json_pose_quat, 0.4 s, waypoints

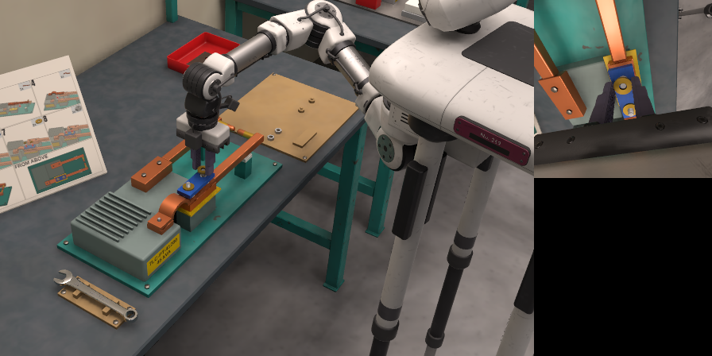R 582 276 996, 0 0 -100, -98 -18 0, 25. Base. Camera -383 1175 2044, 51 -59 -63, -73 -68 5
{"arm": {"position": [0.582, 0.276, 0.996], "rotation": [0.002, -0.769, 0.640, 0.000], "gripper": 0.025}, "base": [0.000, 0.000, 0.000]}

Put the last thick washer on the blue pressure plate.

{"arm": {"position": [0.582, 0.276, 0.988], "gripper": 0.000}}
